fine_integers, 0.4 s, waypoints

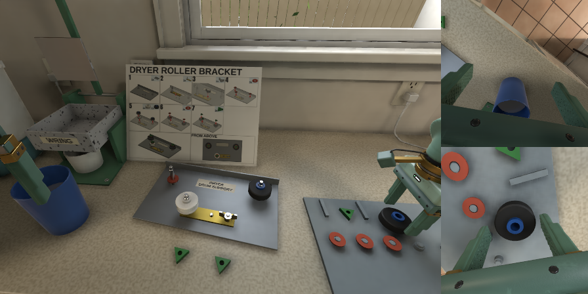R 311 -488 950, 0 0 -100, 91 -42 0, 69. L 417 201 1125, 0 0 -100, 0 100 0, 110. Base. Head -18 36. Camera 173 -27 1330, 77 -25 -59, -31 -95 0
31058,-48813,94962,-26402,-16967,-23,6860,41653,20118,112518,12,-31415,4,11000,0,0,0,-3154,6294

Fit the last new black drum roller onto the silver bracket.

31082,-48875,93290,-25938,-17646,-14,6860,41651,20118,112528,16,-31418,7,11000,1,1,0,-3154,6299
